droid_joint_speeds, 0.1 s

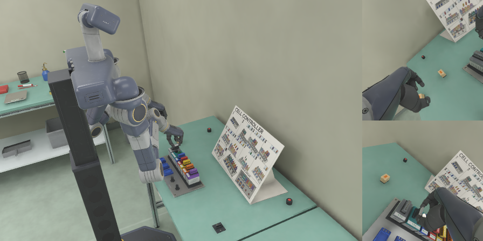R joints -29 10 -38 98 -27 -90 63, 331 81 116, -1 0 -100, 100 2 -1, 9, tips 15 30 124, 15 64 125, 7 45 62, -10 43 56, -22 42 51. L joints -24 -26 53 122 37 -71 -26, 328 322 142, 1 0 -100, -100 9 -1, 17, tips 15 -24 124, 15 -69 125, 7 -44 74, -10 -40 66, -21 -39 60. Torso joints 681. Base. Camera -68 -1171 986, 29 82 -49, 92 -38 -9

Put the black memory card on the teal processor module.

[0.03, 0.00, 0.01, -0.03, 0.04, 0.08, -0.09, 1.00, 0.000, 0.000, 0.000, 0.000, 0.000, 0.000, 0.000, 0.000, 0.000, 0.000, 0.000, 0.000, 0.000, 0.000, 0.000, 0.00, 0.00, 0.00, 0.00, 0.00, 0.00, 0.00, 0.82, 0.000, 0.000, 0.000, 0.000, 0.000, 0.000, 0.000, 0.000, 0.000, 0.000, 0.000, 0.000, 0.000, 0.000, 0.000, 0.000, 0.000, 0.000, 0.00]
